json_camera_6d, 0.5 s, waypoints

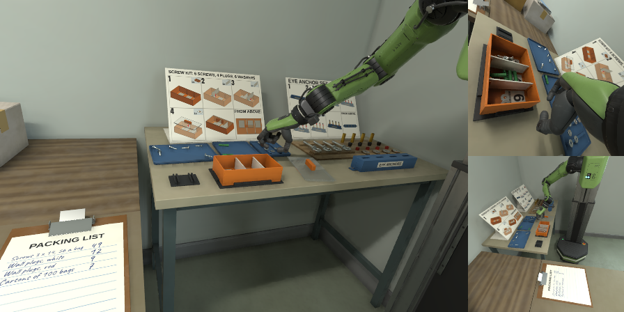R 128 -18 865, -11 85 51, -93 -27 26, 15, tips 18 26 107, 17 68 108, 6 44 73, -10 41 64. Base. Camera 1156, 11 -92 -37
{"arm": {"position": [0.128, -0.018, 0.865], "rotation": [-0.356, 0.446, -0.821, -0.928, -0.269, 0.256], "gripper": 0.015, "thumb": [0.018, 0.026, 0.107], "index": [0.017, 0.068, 0.108], "middle": [0.006, 0.044, 0.073], "ring": [-0.010, 0.041, 0.064]}, "base": [0.000, 0.000, 0.000]}

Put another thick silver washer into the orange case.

{"arm": {"position": [0.112, -0.023, 0.897], "rotation": [0.216, 0.570, -0.793, -0.968, 0.018, -0.250], "gripper": 0.014, "thumb": [0.018, 0.026, 0.107], "index": [0.017, 0.068, 0.108], "middle": [0.006, 0.044, 0.074], "ring": [-0.010, 0.041, 0.066]}, "base": [0.000, 0.000, 0.000]}
